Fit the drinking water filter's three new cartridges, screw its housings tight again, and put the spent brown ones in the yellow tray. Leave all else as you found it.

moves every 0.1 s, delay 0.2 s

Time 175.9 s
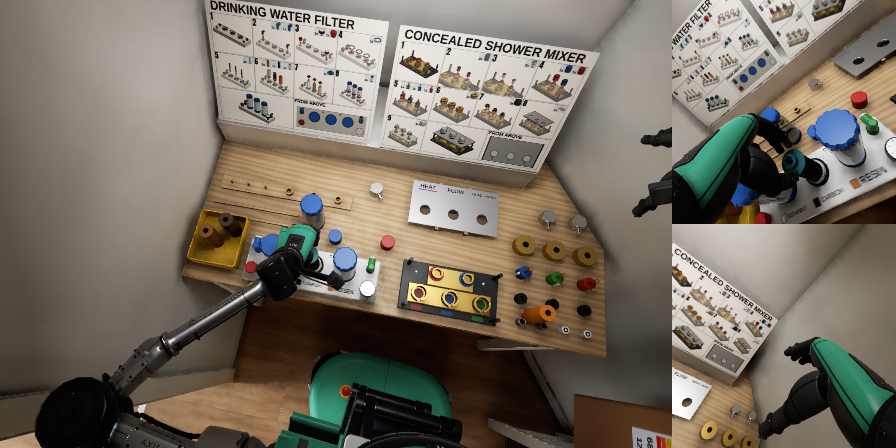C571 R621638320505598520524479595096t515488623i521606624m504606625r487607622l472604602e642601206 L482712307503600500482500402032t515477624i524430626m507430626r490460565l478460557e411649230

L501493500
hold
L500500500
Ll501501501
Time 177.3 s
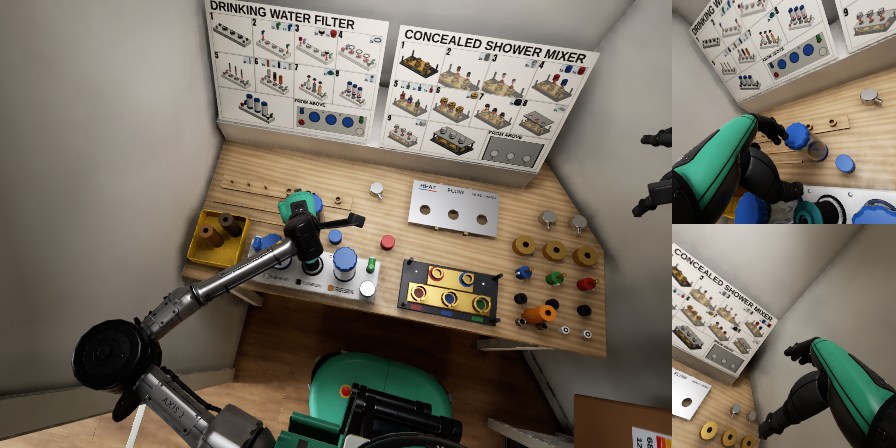C571 R621638320505598520524479595096t515488623i521606624m504606625r487607622l472604602e642601206 L481710330501600500536500407066t515493625i524413626m507413626r490460566l479461560e424646255

L500505519501486500500
L500507509501493500500
L500505503
hold
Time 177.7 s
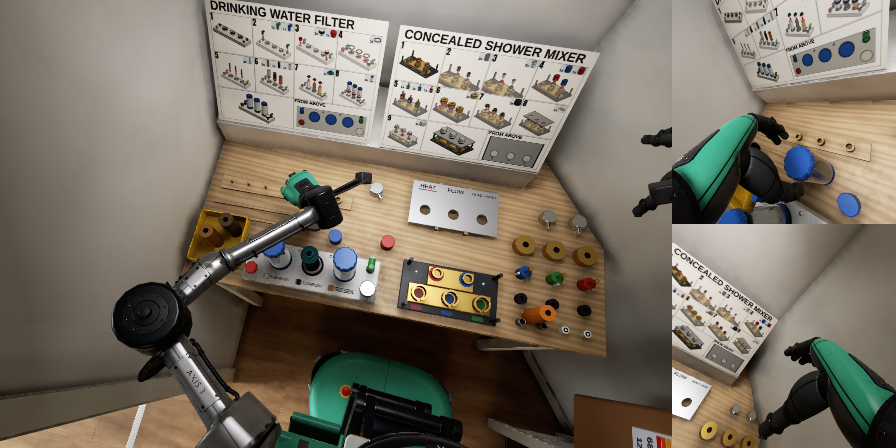C571 R621639320505598520524479595096t515488623i521606624m504606625r487607622l472604602e642601206 L482713339500600501556500417066t515494625i524413626m507413626r490460566l479461560e432646264

L500500500
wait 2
L500506499
L500513498
L501515498
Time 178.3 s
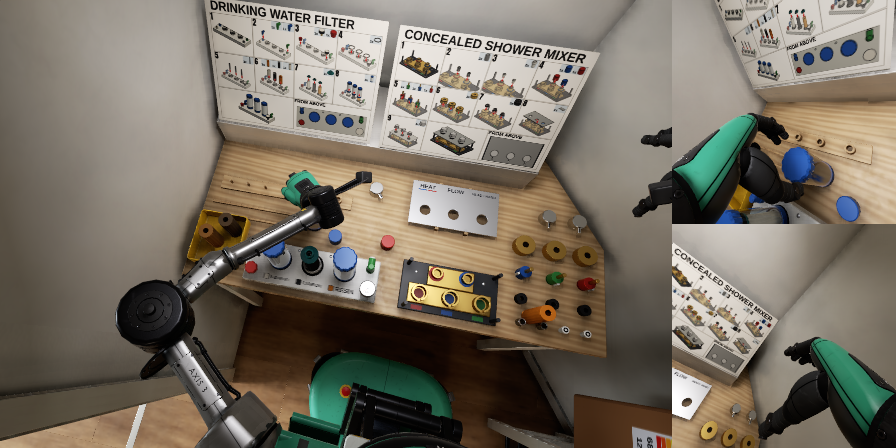C571 R621638320505598520524479595096t515488623i521606624m504606625r487607622l472604602e642601206 L482714339500600501557501418066t515494625i524413626m507413626r490460566l479461560e432646264

L501513499
L501508500
L501505500
hold
